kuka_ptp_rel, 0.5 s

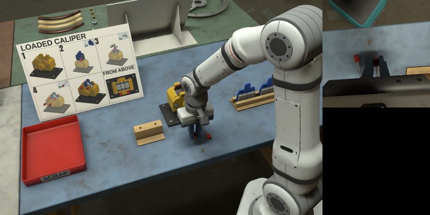R joints 27 11 131 2 41 17, 381 -160 866, -4 4 -100, 72 70 0, 12. Torso joints 405. Base. Camera 162 482 1661, 34 -63 -70, -90 -44 -4

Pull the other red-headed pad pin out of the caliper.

PTP_REL {A1 -0.11, A2 3.40, A3 1.15, A4 0.07, A5 -4.34, A6 -0.01}
GRIP(0.4)
